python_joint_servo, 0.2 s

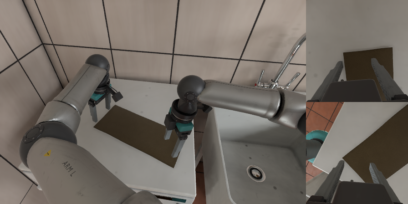R joints 80 -10 -88 74 84 -84 -32, 339 193 72, -7 13 -99, 91 42 -1, 59. L joints 59 61 -53 69 63 -90 72, 450 477 62, 6 17 -98, 94 -34 -1, 66. Torso joints 257. Camera 30 215 553, 72 10 -69, 14 -99 1
right.servo_j([1.389, -0.176, -1.533, 1.287, 1.466, -1.467, -0.554])
right.gripper.move(0.059)
left.servo_j([1.031, 1.060, -0.928, 1.196, 1.101, -1.575, 1.262])
left.gripper.move(0.066)
torso.move(0.257)

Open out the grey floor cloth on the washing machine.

right.servo_j([1.380, -0.173, -1.539, 1.290, 1.456, -1.458, -0.552])
left.servo_j([1.031, 1.060, -0.928, 1.197, 1.101, -1.575, 1.263])
